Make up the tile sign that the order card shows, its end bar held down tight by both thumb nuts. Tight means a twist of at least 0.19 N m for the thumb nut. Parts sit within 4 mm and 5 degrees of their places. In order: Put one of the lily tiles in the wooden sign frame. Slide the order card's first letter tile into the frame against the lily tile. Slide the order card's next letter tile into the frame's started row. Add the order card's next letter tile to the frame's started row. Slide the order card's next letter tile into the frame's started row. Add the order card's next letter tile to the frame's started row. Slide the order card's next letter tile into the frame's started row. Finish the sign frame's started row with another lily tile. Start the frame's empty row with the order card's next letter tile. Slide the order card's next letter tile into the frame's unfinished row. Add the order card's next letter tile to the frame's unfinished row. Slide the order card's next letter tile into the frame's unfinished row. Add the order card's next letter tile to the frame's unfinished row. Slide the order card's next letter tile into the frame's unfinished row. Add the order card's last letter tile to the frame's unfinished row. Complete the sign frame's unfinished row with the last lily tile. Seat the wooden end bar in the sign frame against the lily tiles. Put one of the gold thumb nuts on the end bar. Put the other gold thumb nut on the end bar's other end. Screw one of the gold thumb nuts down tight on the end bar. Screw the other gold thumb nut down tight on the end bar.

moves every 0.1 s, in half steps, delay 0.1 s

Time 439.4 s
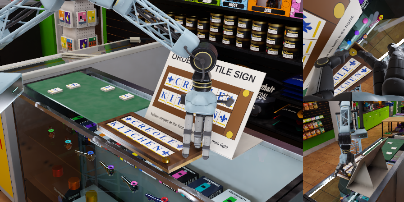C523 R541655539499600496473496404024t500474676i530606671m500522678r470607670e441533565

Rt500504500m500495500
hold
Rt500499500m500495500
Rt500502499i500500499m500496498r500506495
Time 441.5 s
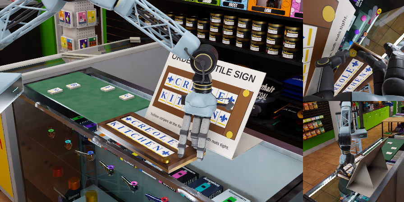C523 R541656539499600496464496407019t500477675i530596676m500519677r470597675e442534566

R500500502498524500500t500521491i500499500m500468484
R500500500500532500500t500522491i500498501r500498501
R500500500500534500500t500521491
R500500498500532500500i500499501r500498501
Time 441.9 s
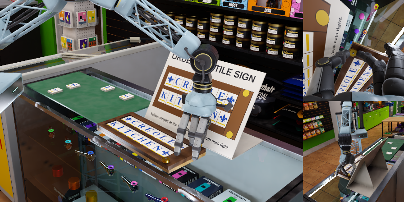C523 R541656540498600496449496414018t500478675i530596676m500519677r470596676e442534567

R500500498500532500500
R502500496500524500500
R502502496500518500500
R502502496500512500500
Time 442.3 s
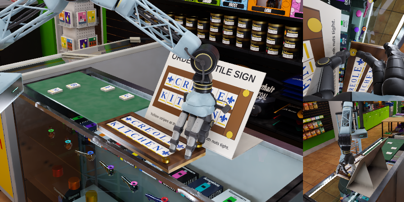C523 R541656540497600497434496425016t500478675i530595676m500518677r470595676e443535569

R502502496500512500500
R502502496500510500500
R502502496498512500500
R502502496498520500500
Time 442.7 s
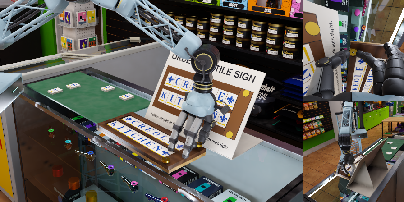C523 R541656540497600497429496430016t500478675i530595676m500517676r470595676e443535570

R502502496500528500500
R503502494500532500500
R500504496500534500500
R500508498500534500500t500517494m500475489e504504502
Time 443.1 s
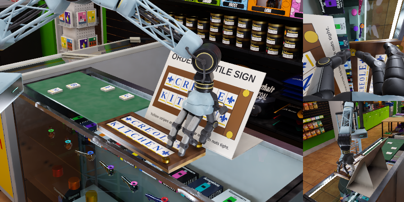C523 R541655540496600497417495445005t500484672i530595676m500512675r470595676e443536571

R502512500500532500500t500510497i500501499m500479490r500501499e504506502
R500512500500532500500
R500512500500532500500t500511495m500477488
R500512500500522502500m500475487
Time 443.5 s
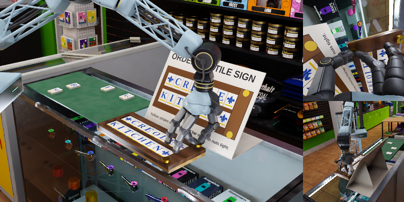C523 R541655540497600499407496464002t500486672i530596676m500512675r470595676e444536572

hold
Rt500512495i500499501r500499501
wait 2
R502502500500500500500
hold
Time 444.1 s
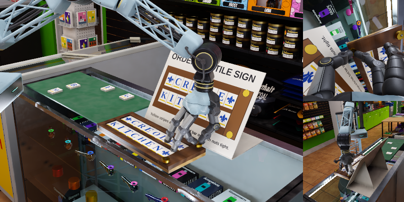C523 R541655540496600499405496470002t500486672i530595676m500512675r470595676e444537573

hold
hold
R500500500500500500500
hold
hold
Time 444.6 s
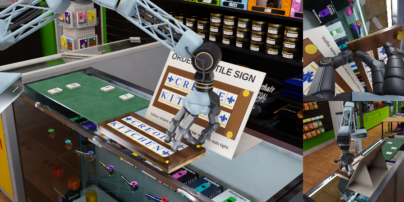C523 R541655540496600499405496469002t500486673i530595676m500512675r470595676e444536573

hold
Rt500512494m500476487
Rt500505497i500509495m500486492r500509495
Rt500494501i500519489m500503499r500517491
Rt500486503i500522487m500513502r500522487
Rt500485504i500520487m500516503r500519487
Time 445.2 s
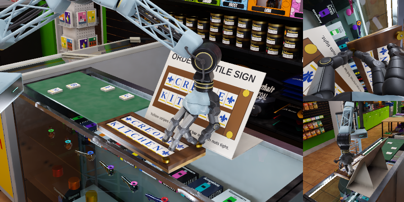C523 R541655540496600499405496469004t500485672i530607670m500512675r470607670e443536573

Rt500485504i500513490m500513503r500513490
Rt500492502m500505502r500509493
Rt500498500m500501500
Rt500501500
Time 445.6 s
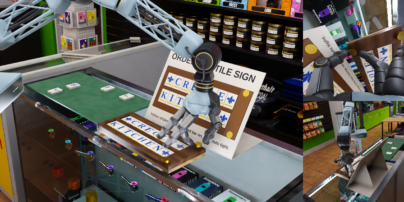C523 R541655540496600499405496469033t500470676i530624658m500527678r470624658e444536573

R500500500500502500500
R500502500
R500502500500502502500r500502498
hold
hold
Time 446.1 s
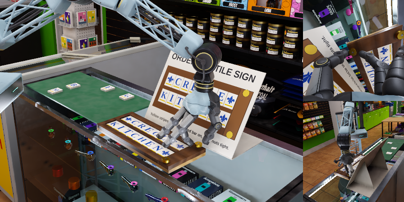C523 R541655540496600499405496470032t500471676i530624657m500526678r470623658e444537573

hold
hold
R500496500
R500478500t500496499m500504500
R498456500t500493499m500507500
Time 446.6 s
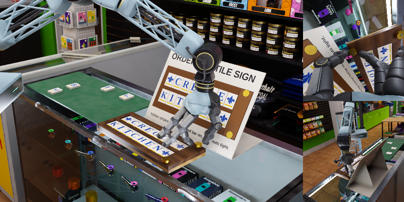C523 R541655540495600499405495471032t500471676i530624657m500526678r470623659e444537573

R490438501t500490500m500510501
R477432504t500489500m500511500
R459432506
R441438510
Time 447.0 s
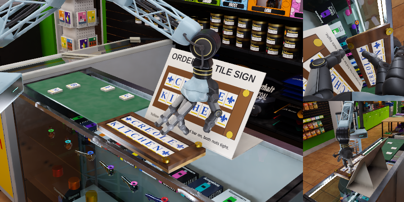C523 R537641540496600499404496471055t500460676i530624657m500538678r470623659e438527574

R424452512500500500500t500497500
R416464515
R426478512
R445486510
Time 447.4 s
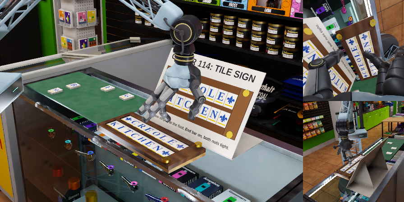C523 R521633543497600499404497471059t500458676i530624657m500540678r470623659e425513578

R465494506
R479498504
R490500501
hold
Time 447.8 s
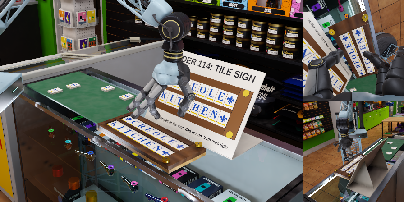C523 R516632544496600499404496471059t500458676i530624657m500540678r470623659e422510579

hold
hold
hold
hold
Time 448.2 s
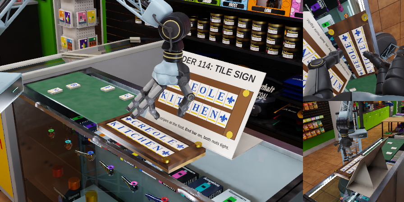C523 R516632544496600499404496471059t500458676i530624657m500540678r470623659e422510579

hold
hold
hold
hold
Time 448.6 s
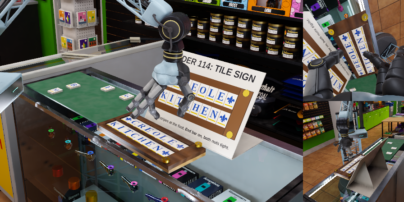C523 R516632544496600499404496471059t500458676i530624657m500540678r470623659e422510579

done
